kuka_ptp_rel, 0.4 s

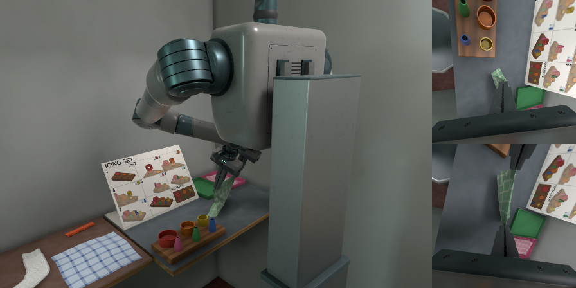R joints -4 26 -11 129 21 -93 97, 470 -273 157, 41 8 -91, 86 30 42, 2. L joints 70 -7 -118 108 43 -90 56, 419 -116 156, 42 3 -91, 86 32 40, 2. Torso joints 942. Base. Camera -494 591 658, 76 -59 -26, -61 -79 -2

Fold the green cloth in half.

R: PTP_REL {A1 4.16, A2 -3.09, A3 2.87, A4 0.70, A5 0.17, A6 0.44, A7 3.66}
R: GRIP(0.0)
L: PTP_REL {A1 7.00, A2 1.16, A3 -0.60, A4 0.49, A5 -0.51, A6 0.09, A7 -7.17}
L: GRIP(0.0)
